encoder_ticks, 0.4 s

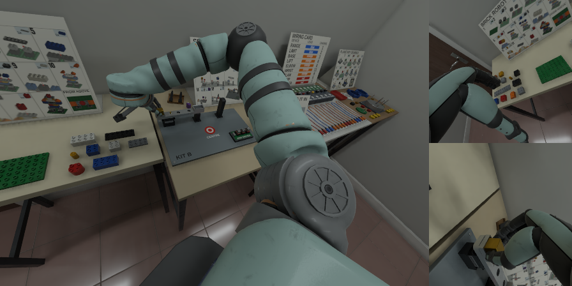R joints 115 63 -109 104 -152 105 -131, 577 -295 888, -16 -47 -87, 93 -37 3, 15, tips 12 22 104, 17 49 105, 3 50 105. L joints 106 89 -54 118 123 -107 90, 491 254 1101, 0 0 -100, -100 0 0, 81, tips 13 10 103, 18 -89 104, 3 -90 105. Torso joints 153. Base. Head -49 41. Camera 173 -63 1260, 32 -57 -75, -73 -65 19
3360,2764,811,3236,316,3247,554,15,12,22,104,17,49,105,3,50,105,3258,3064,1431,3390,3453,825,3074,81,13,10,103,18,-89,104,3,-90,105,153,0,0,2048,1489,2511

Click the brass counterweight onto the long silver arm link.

3367,2769,810,3241,323,3250,546,1,15,40,99,17,37,101,4,46,103,3262,3067,1432,3392,3456,823,3076,81,13,10,103,18,-89,104,3,-90,105,152,0,0,2048,1490,2511
